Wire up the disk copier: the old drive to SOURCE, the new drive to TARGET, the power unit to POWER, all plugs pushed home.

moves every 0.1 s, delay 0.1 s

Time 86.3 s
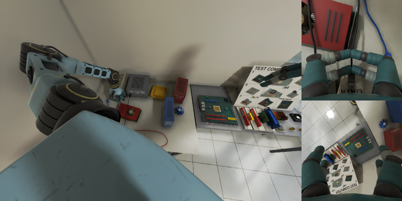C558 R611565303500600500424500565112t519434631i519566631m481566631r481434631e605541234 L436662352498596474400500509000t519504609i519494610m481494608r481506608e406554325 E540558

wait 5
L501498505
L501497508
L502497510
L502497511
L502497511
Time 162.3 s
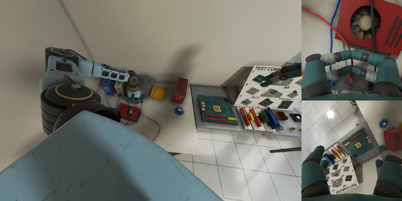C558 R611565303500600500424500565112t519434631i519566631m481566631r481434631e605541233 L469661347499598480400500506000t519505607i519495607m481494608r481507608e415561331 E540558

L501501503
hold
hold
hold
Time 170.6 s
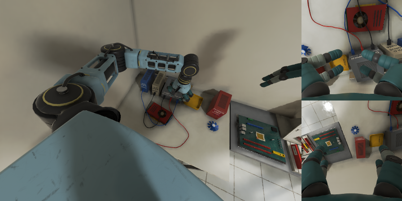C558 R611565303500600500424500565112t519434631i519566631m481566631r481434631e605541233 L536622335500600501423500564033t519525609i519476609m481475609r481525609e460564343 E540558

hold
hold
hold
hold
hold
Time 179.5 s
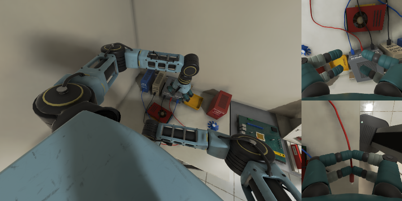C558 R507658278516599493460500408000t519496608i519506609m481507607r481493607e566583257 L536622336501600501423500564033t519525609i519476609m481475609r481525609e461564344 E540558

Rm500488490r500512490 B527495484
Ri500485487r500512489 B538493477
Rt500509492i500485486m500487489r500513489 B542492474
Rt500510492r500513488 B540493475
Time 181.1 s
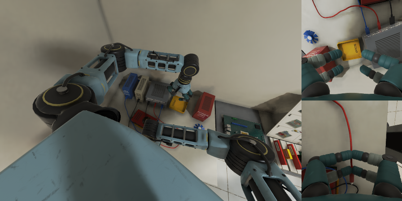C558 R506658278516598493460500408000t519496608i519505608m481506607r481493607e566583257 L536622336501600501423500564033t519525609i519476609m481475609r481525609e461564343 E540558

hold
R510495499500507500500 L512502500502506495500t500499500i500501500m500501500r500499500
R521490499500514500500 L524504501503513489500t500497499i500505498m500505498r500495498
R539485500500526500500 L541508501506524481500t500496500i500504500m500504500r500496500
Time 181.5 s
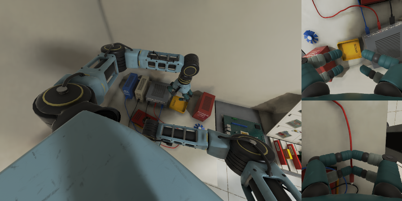C558 R508657278516598492457500410000t519496608i519505608m481506607r481493607e568582256 L537622336503600501425501566032t519524609i519476609m481476609r481524609e461565343 E540558

R554482500500535500500 L557511500507532475500t500496498i500506497m500506497r500494497
R564480500499541499500 L568514502509538470500t500496501i500504501m500504501r500496501
R567478500499544499500 L574516504510541467500t500496501i500504501m500504501r500496501
R568478501499547499500 L575516505510542465500t500496501i500503502m500504502r500496502
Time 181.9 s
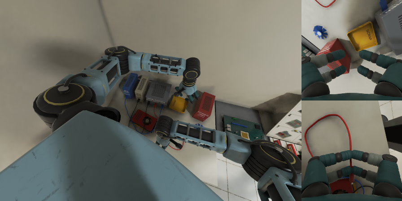C558 R523652278512599487428500430000t519496608i519505608m481506607r481493607e584580249 L555626337528596502452512587021t519519609i519482608m481482608r481518608e465569342 E540558

R568481503499548499500 L574516506510542464500t500495500i500504501m500505501r500496501
R568487507499549499500 L573516507510542464500t500495500i500505500m500505500r500495500
R567494513499550499500 L571515509510540464500t500495500i500505500m500505500r500495500
R563507522499549499500 L560512509509534469500t500495500i500505500m500505500r500495500
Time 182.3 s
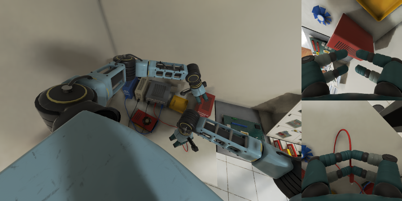C558 R544646280504598482403499474000t519496608i519505608m481506607r481493607e596577237 L579631339558581489501512599010t519513609i519487609m481487609r481513609e473576337 E540558

R558518530499548499500 L545509507508526475500t500495500i500505500m500505500r500495500
R550527534499545499500 L527506504506515483500t500495500i500505500m500505500r500495500
R542530534499541500500 Lt500495500i500505500m500505500r500495500
R531526531500530500500 Lt500498499i500503498m500503498r500497498
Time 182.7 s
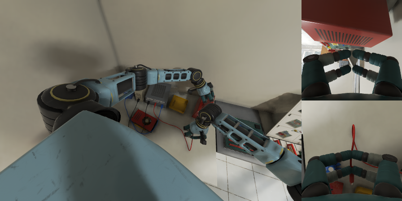C558 R561652289495598481403500525000t519496608i519505608m481506607r481493607e597579234 L593634341572566476530502595000t519507609i519492609m481493609r481508609e482582330 E540558

R522521526501519499500 Lt500494495i500509493m500509493r500491493
R516515522 L499499499500500499500t500490491i500515487m500515487r500485487
R511512518 Lt500488490i500517484m500517484r500483484
R507507512 Lt500489491
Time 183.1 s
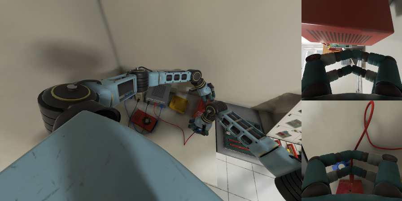C558 R569658297491598482411500546000t519496608i519505608m481506607r481493607e593581238 L594634341573564476531500595000t519505608i519495608m481495608r481505608e482582330 E540558

R503504506 Li500516485
R500501502501500500500 Lr500484485
hold
hold
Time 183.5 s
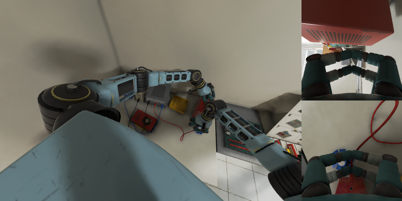C558 R570660299491598482411500546000t519496608i519505608m481506607r481493607e592581239 L594634341573564476531500595000t519504608i519495608m481495608r481505608e482582330 E540558

hold
hold
hold
R499499500
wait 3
R502500503498500501500 L501506499
R504500506496500502500 L503513499
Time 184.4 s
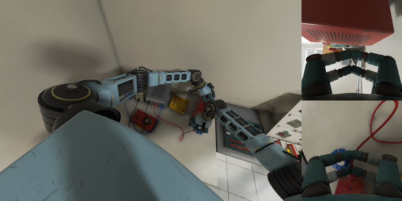C558 R570660300491598483411500546000t519496608i519505608m481506607r481493607e592581239 L594634341573564476531500595000t519504608i519495608m481495608r481505608e483582330 E540558

R505501509 L504518499
R505502509 L503519499
R505502508m500485486 L501516498
R504502505 L499512498
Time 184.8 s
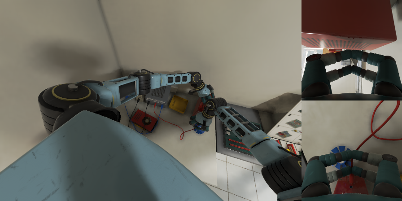C558 R571660302489597479411500546000t519496608i519505608m481506607r481493607e588581243 L595639341573564476531500595000t519504608i519495608m481495608r481505608e486584326 E540558

L498507498
hold
R500500500
hold
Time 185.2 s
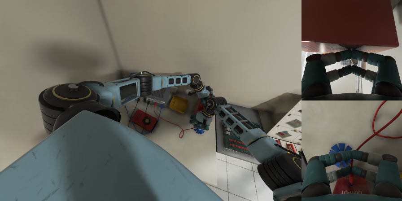C558 R572661304489597479411500546000t519496608i519505608m481506607r481493607e587581244 L596641341574563476531500595000t519504608i519495607m481495608r481505608e487585326 E540558

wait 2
R500500501
R500500502
R501501503
R501501503
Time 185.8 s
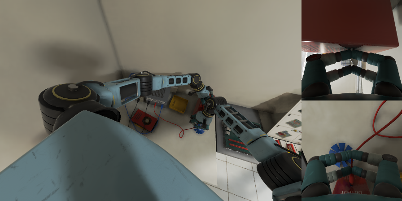C558 R572661304489597479411500546000t519496608i519505608m481506607r481493607e587581245 L596641341573564476531500595000t519504607i519495607m481495608r481505608e487584326 E540558

R501500503
R501500503
R502499504
R503499505
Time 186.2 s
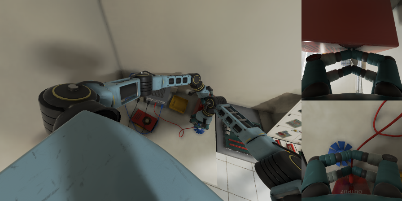C558 R573661305489597479411500546000t519496608i519505608m481506607r481493608e586581246 L596641341573564476531500595000t519504607i519495607m481495608r481505608e487584326 E540558

hold
hold
hold
hold
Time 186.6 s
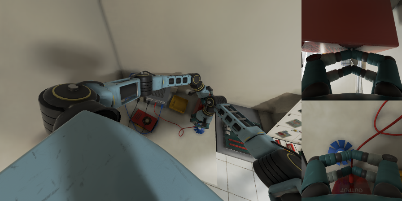C558 R573661306489597479411500546000t519496608i519505608m481506607r481493608e585581247 L596641342573564476531499595000t519504607i519495607m481495608r481505608e487584326 E540558

R502499504 L498507499
R503499505 L498508499
R503499507 L498509499
R503499508
R503499508
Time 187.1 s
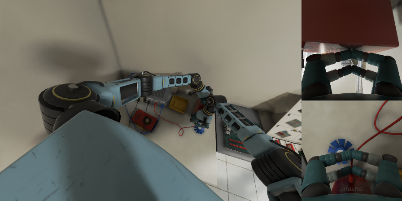C558 R574661308489597479411500546000t519496608i519505608m481506607r481493608e584581249 L596641342573564476531499595000t519505607i519495607m481495608r481505608e488585326 E540558

R503499508
R504499508
hold
R504499508
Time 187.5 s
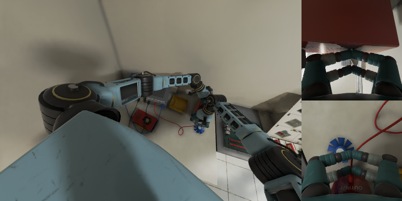C558 R575661309489597479411500546000t519496608i519505608m481506608r481493608e583581250 L597641342573564477531499595000t519505607i519495607m481495608r481505608e489584327 E540558

hold
hold
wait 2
R501499503
R499499500m500486486 L498507500
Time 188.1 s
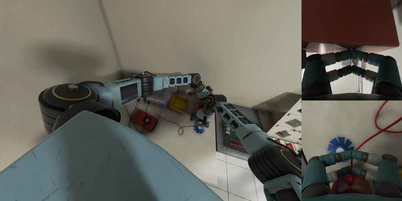C558 R575661309489597479411500546000t519496608i519505608m481506608r481493608e583581250 L597641342573564476531499595000t519505607i519495607m481495608r481505608e489584327 E540558

R498499499t500505494i500489490m500491491r500510490 L497501500
R498497499t500499498i500498496m500498497r500503496 L496492501t500490492i500515487m500516485
R496490495t500489500i500514500m500513501r500488500 L492480502t500493495i500511491m500511490r500489490e485492515
R494481492t500493501i500507501m500507501r500494501 L487468504t500501499i500501498m500501497r500499497e478488521
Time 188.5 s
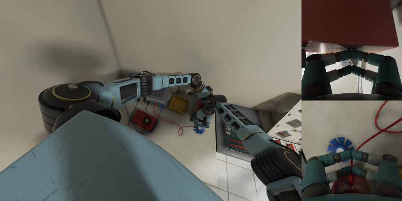C558 R573661307489597479411500546000t519492607i519508607m481508607r481491607e584581247 L595639341573564476531500595000t519505607i519495607m481495608r481505608e485584327 E540558

R492470486t500484502i500516502m500517502r500484502 L477460507t500515502i500485502m500485501r500515501
R489462480t500493501i500506501m500506501r500494501 L469459508t500507502i500493502m500493501r500507501
R485451473t500488503i500512503m500511503r500489503 L468464508t500514501i500484501m500484501r500516501
R482442467t500495500i500506500m500505500r500495500 L473472507t500511501i500488501m500488501r500512501
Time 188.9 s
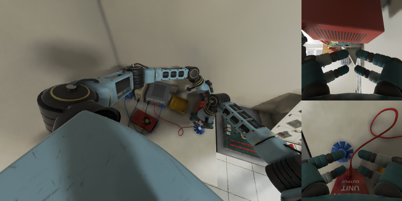C558 R571650302490597480411500546026t519479610i519520610m481521610r481479610e593577241 L588627344573564477531499595015t519516609i519485609m481485609r481515609e475579335 E540558

R484445468t500493503i500508503m500507503r500493503 L482482505t500509500
R489454473
R494471482
R497484490r500498501
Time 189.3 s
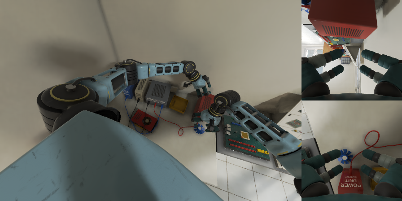C558 R567635294490598480411500546039t519472612i519528612m481527612r481473612e600573235 L584623346573564476531500595033t519525609i519476610m481476610r481525609e470578337 E540558

hold
hold
hold
hold
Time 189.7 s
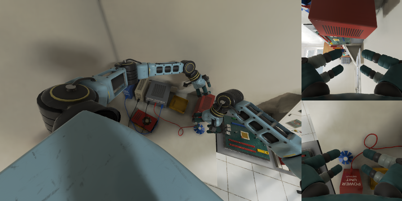C558 R566634293489597479411500546040t519472612i519528613m481528613r481472613e600572234 L584623345573564476531500595033t519525609i519475610m481475610r481525609e470578337 E540558

hold
hold
hold
hold
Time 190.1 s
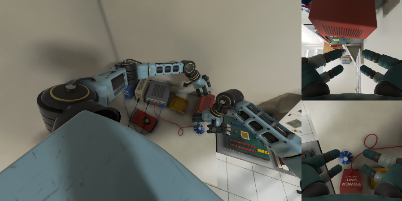C558 R566634293489597479411500546040t519472612i519528613m481528613r481472613e600572234 L583623345573564476531500595033t519525609i519475610m481475610r481525609e470578337 E540558

hold
hold
